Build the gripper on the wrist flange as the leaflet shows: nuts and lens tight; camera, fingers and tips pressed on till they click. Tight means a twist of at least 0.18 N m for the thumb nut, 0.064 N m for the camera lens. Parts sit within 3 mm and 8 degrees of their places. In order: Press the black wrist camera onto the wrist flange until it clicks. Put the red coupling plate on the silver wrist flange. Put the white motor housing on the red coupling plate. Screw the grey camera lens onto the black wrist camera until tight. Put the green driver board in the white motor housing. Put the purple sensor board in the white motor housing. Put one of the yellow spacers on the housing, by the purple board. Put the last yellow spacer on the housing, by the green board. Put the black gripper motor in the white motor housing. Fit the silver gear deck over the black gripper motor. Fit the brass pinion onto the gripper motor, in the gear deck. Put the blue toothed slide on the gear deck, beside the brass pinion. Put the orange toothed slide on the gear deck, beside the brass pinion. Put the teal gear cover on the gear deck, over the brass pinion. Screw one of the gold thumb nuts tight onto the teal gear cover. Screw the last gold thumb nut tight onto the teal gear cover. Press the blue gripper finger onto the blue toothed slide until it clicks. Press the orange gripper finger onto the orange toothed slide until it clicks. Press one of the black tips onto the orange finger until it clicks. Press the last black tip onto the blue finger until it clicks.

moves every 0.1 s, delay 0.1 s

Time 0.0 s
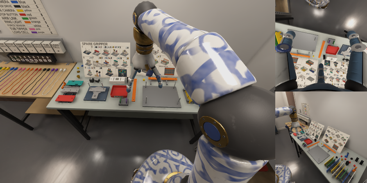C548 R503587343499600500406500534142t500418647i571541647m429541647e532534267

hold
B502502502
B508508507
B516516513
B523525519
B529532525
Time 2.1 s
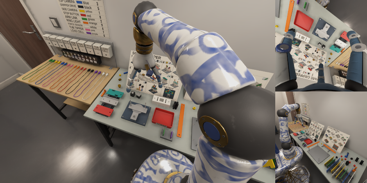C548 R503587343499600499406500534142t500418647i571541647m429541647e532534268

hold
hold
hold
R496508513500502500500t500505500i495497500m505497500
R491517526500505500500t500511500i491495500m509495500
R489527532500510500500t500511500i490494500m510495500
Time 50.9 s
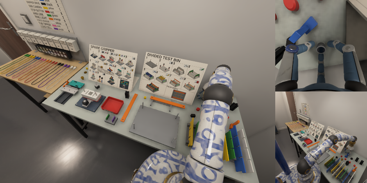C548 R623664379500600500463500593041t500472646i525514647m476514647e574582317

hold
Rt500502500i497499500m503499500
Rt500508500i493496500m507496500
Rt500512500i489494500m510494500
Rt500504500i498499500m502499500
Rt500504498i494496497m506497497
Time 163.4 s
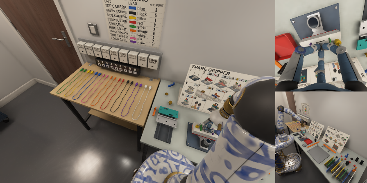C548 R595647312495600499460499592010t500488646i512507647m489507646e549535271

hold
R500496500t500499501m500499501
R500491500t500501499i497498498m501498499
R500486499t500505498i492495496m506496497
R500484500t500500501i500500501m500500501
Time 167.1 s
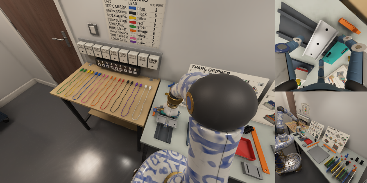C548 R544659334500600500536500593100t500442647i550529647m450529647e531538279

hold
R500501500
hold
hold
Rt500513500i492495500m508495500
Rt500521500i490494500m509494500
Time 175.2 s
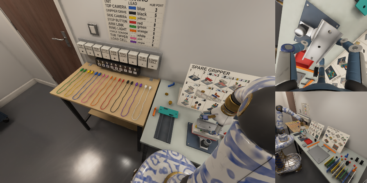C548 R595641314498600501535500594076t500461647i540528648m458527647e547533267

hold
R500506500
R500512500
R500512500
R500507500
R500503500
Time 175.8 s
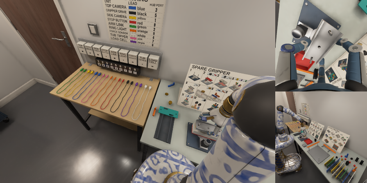C548 R595645314498600501535500594076t500461647i540528648m458527647e547534270

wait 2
R500501500t500501500i500497500m501498500
Rt500501500i500500501m500500501
Rt500499500i501500500m499500500
Rt500499500i502500500m498500500
Rt500499500i503501500m497500500
Rt500498500i503501500m497501500
Rt500487499i509503499m491503499
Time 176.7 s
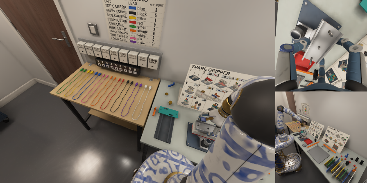C548 R595646314498600501535500594082t500458647i542530648m456529648e547534271

Rt500486499i509501499m491503499
Rt500490500i506500499m494501499
Rt500497500i501498499m499499499
R500497500i498497500m502498500
R500493500i497497500m503497500
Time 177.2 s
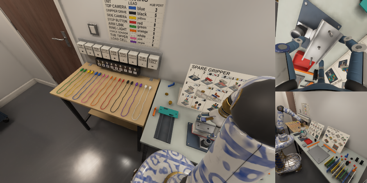C548 R595646314498600501535500594100t500445647i550530647m449530646e547534271

R500489500m503497500
R500485499
R500486499i499498500
Rm501500500
hold
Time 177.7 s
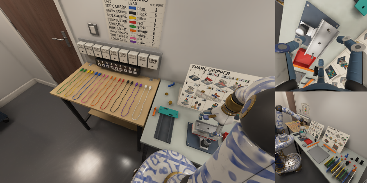C548 R595640314498600501535499594094t500445646i548527647m452527646e547533266

hold
R500499500
R500491500t500505500i495498500m505497500
R500476500t500510500i491495500m510494500
R499464502t500511500i490494500m511494500
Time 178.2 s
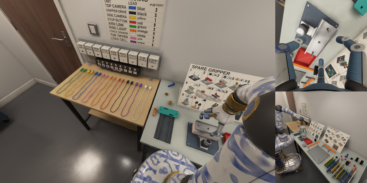C548 R595637314498600501535500594089t500448646i545526647m455526646e547533264

R496457507t500512500i490494500m510494500
R491463519t500512500i489494500m510494500
R484478533500499500500t500512500i489494500m510494500
R479491543499498500500t500512500i489494500m510494500
R477497546500498500500t500502500i498499499m502499500
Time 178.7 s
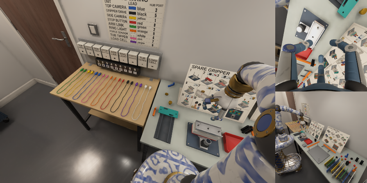C548 R590620325499600501534499594051t500467647i529517647m471517647e547532259

R477500547500498500500t500507498i490494497m510495497
R478500546501497500500t500502500i497498500m502499500
R478500546501497500500t500504501i497498501m503498501
R477500546501498500500t500503499i496498499m504497499e488515535
R477500546501498500500t500514495i483490492m517490492e488518535
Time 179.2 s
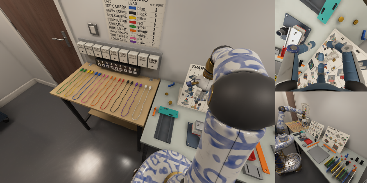C548 R578620350499600500529500596036t500474647i522513647m477513647e541537278

R477500546501497500500t500502499i498499499m502499499
R478500546501497500500t500496502i505503503m495503503
R478500546501498500500
R478501546501498500500i505503502
R478502546501498500500
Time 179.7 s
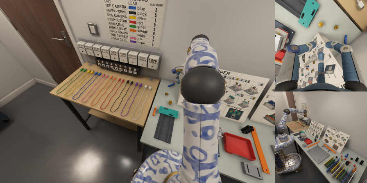C548 R566619375500600500525500597033t500475646i520512647m479512646e537549297

R481512540501497500500
R486529529501497500500
R492541517501498500500
R497547508501498500500
R500550502501498500500
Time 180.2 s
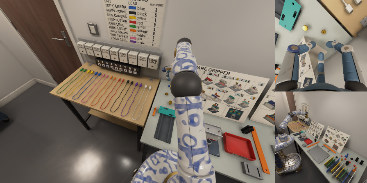C548 R558633390500600499521501598035t500475646i522513647m478513647e536563312

R501551500501498500500e493511508
R500547500
R500541500
R500527500
R500511500
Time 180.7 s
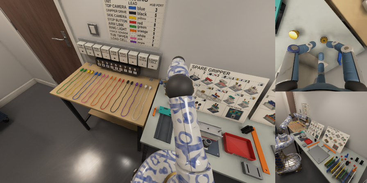C548 R558658391500600500519500598035t500475646i522513647m478513647e534570316

hold
hold
hold
R500500500
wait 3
Rt500510501i509505500m507496501
hold
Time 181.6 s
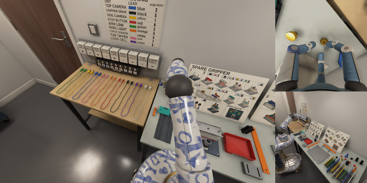C548 R558660391500600500519500598034t500475647i522513647m478512647e534571317

Rt500511500i509505500m507496501
Rt500506499i507504500m508496499
hold
hold
hold
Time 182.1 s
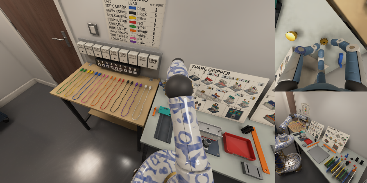C548 R558660391500600500519500598027t500488647i534519647m489507647e534571317

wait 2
R500508498
R500516498499499500500
R500516499
R501511499
R501506499
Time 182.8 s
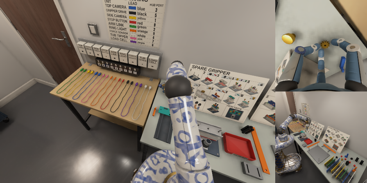C548 R558665390500600499518501598027t500488647i534520647m490506647e534573318

hold
hold
R499501501
R498500501m499500500
Rm498500500
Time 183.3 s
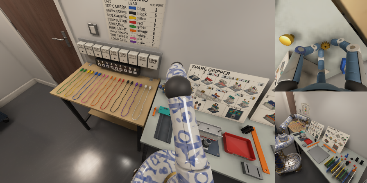C548 R558666390500600500518500598026t500488647i534519646m490506647e534573318

hold
Rm499500500
Rm501500500
Rt500501500i498499500m502500500
Ri493496500
Ri490494500
Ri490494500
Ri490494500
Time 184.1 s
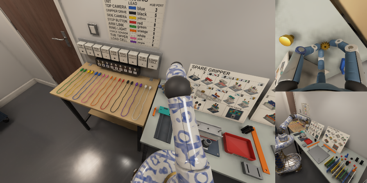C548 R558666390500600500518500598021t500489647i529516647m490506647e534573318

Rt500503499i497499499m505497498
Rt500505497i496498497m507496496
hold
Rt500504498m506498497
Rt500502499i497498499m503499498
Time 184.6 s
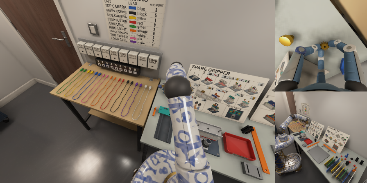C548 R558666390500600499518501598018t500490646i527515646m491505646e534573318

hold
hold
hold
hold
hold
R500494500
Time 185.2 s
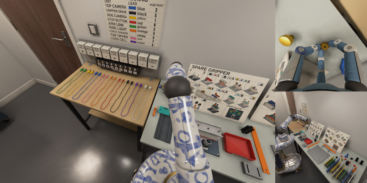C548 R558666390500600499518501598019t500490646i527515646m491505646e534574318

R500487500
R500478500
R500475500
R500482500
hold
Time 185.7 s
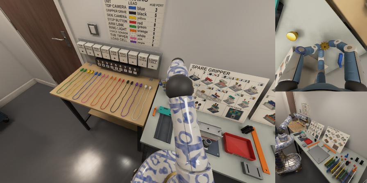C548 R558658390500600500518500598019t500490646i527515646m491505646e534570317

hold
hold
R500482500
R501464499
R502453496
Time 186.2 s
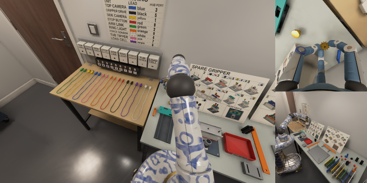C548 R558651390500600500518500598019t500490646i527515646m491505646e534569315

R505452490500498500500
R512465475500496500500t500503499i495497499m505499499e500474479
R520481461499495500500m505498498e499469472
R524492454499494500500
R525498451499494500500i494497498
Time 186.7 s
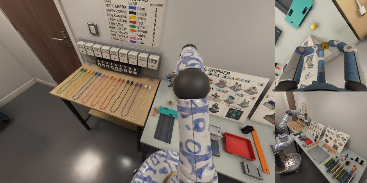C548 R564633378500600500512500599019t500490646i527515646m491505646e535556305

R525500450499494500500
R525500450499494500500
R525501450498493499500
R525501450498493499500
R525500450498494500500
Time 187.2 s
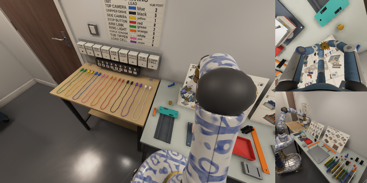C548 R577634351501600500500500600018t500490646i527515646m491505646e540541287

R525500450499494500500
R525500450499494499500
R526500450498494499500
R526501451498495500500
R524504453499496500500
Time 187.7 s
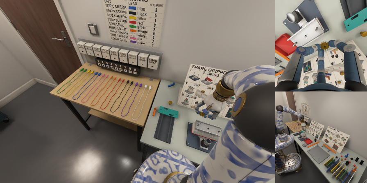C548 R591633324501600499489501599018t500490646i527515646m491505646e546534268

R517514466
R510523481499499500500
R504518493
hold
hold
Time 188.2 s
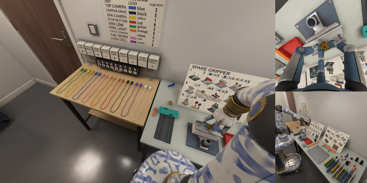C548 R597641311501600499486501599018t500490646i527515646m491505646e549533264

hold
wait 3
R501501501500499499500
R502503501
R501504501
R500504500
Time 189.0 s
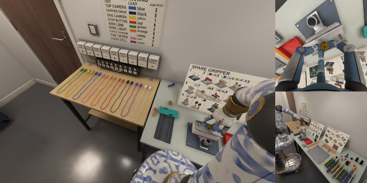C548 R597641312502600499485502599018t500490646i527515646m491505646e549533265

R500504500
R500505500
hold
hold
hold
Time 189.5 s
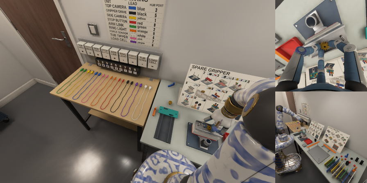C548 R597644312502600499485502599018t500490646i527515646m491505646e549533266

R500502500
R500504500
R500503500
hold
hold
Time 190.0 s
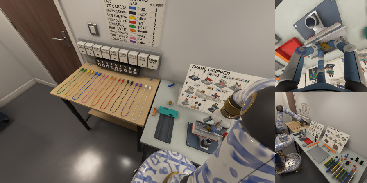C548 R597645312502600498485502599018t500490646i527515646m491505646e549534267

Rt500498501i502501500m501500500
Rt500496501m501500500
Rm501500500
Rt500499500i502501499
R500500500t500501500i502501500m500500499
Ri503502500
Rt500502500i503502501
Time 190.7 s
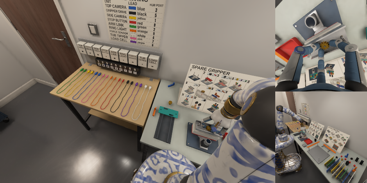C548 R597645312502600499485502599023t500487647i530517646m491505647e549534267

hold
Ri503502500
Ri503502500
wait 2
R501500500i504502501
R501499500
R501496500
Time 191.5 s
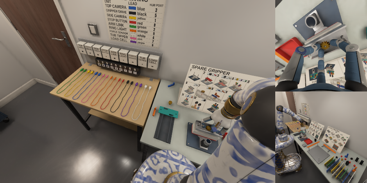C548 R598645312502600499485502599024t500488647i532518646m491505646e549534267

R500492499i502502500
R499489500i501501499
R499488500m500500501
R499492500i499500500m499500501
hold
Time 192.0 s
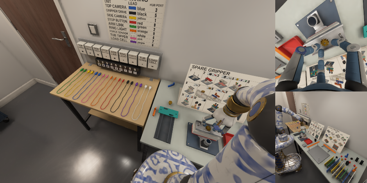C548 R598640312502600499485501599026t500489647i535520646m491505646e549533264

hold
hold
R495491511t500491500i484490500m492505500
R489484524501501499500
R483488535502502499500
R479494543503503499500e490505520
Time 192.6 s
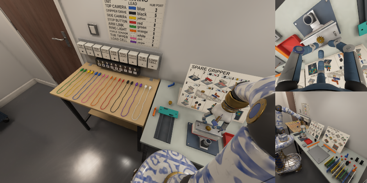C548 R595636317502600499485501599026t500482647i523513647m485508647e548533264

R477498546504503499500i498499500
R476500546505503499500
R478500546506504499500
R477500547506505499500
R477500546507504499500
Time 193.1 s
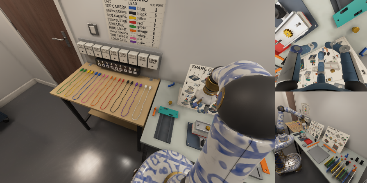C548 R583635341505600506492495600025t500480647i518510647m482510647e542536275

R477500546507504499500
R478500546506504499500
R477501547506504499500
R477501547507504500500e486515524
R478500546507504500500
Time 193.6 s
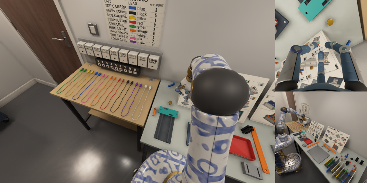C548 R571635367508599515499485599025t500480647i518510647m482510647e536542288

R480502547507504499500
R483505548507504499500
R490510549506504500500
R498515548505503500500
R510521544
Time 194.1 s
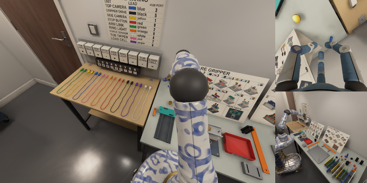C548 R561637393510597524507475597025t500480647i518510647m482510647e531554303

R518526541503501500500
R524527539
R526526537
R524525529
R520522520
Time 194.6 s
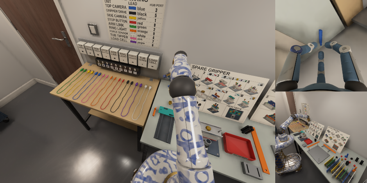C548 R570650415511596526509473596025t500480647i518510647m482510647e541578321

R512513511
hold
hold
hold
hold
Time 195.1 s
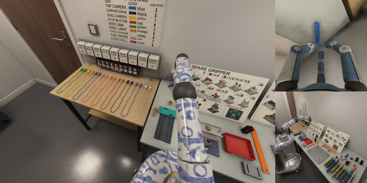C548 R575657420511596527509472596025t500480647i518510647m482510647e547588325

hold
hold
hold
R501500500
hold
R501500500
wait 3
R500506497497499501500
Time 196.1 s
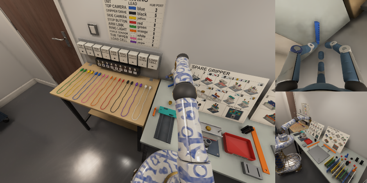C548 R576657421511596527509472596025t500480647i518510647m482510647e547588325

R500512495495499502500
R501513496496500501500
R500510498
R500505500
hold
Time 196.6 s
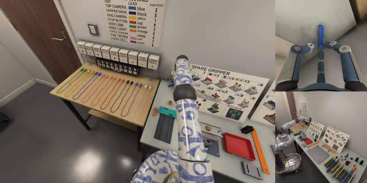C548 R576662419509597522509477597025t500480647i518510647m482510647e549593327

hold
hold
Rt500505501i496498501m504498501
hold
Rt500506500
Rt500507499i496498500m504498500
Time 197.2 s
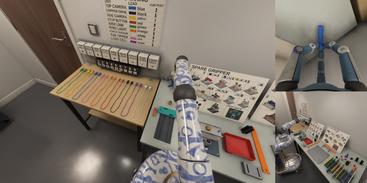C548 R576662419509597522509477597018t500484648i515508648m485509648e549593327

Ri495498499m504498500
Ri495497499m504498500
Rt500502499i495497499m505497499
Rt500503499i495496499
Rt500504498i495496498m504497499
